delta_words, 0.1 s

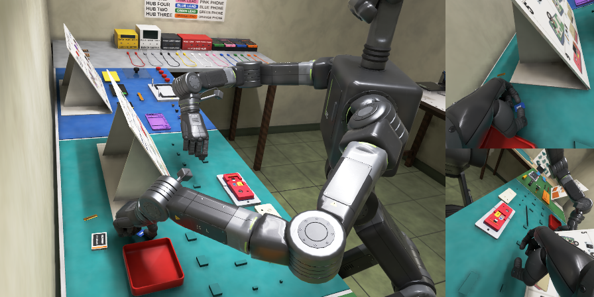R -12 569 997, 1 100 0, 38 0 -92, 10, tips 17 29 107, 18 64 108, 6 43 74, -10 40 66, -21 39 59. L -125 633 701, 13 97 19, 86 -2 -50, 3, tips 18 -33 107, 18 -59 108, 6 -43 70, -10 -41 62, -21 -40 56. Base. Camera 634, 6 47 88, 99 -12 0

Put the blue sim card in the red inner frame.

R right 0 open 1t500500500m500500500r500500500l500500500 L right 4 up 11 away 2 tipaway 0 close 2t500499499i500502499m500500500r500500500l500500500 B500500500
